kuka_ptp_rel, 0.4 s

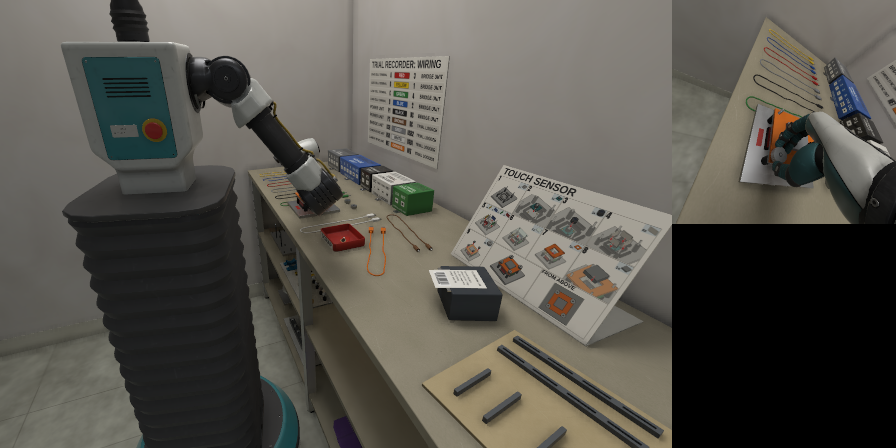R joints -12 37 117 24 -65 22, 398 -367 78, 0 1 -100, 100 -7 0, 18, tips 14 30 124, 24 63 126, 6 62 125, -9 41 59, -21 40 53. Torso joints 458. Base. Camera -892 -301 534, 90 -13 -41, -15 -99 -1

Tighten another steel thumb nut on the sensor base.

PTP_REL {A1 10.43, A2 -20.86, A3 -7.48, A4 -35.65, A5 -19.69, A6 29.09}
GRIP(3.2)
SET_ring({ring_x -0.5, ring_y 0.8, ring_z -0.9})
SET_little({little_x -0.6, little_y 0.5, little_z -1.4})
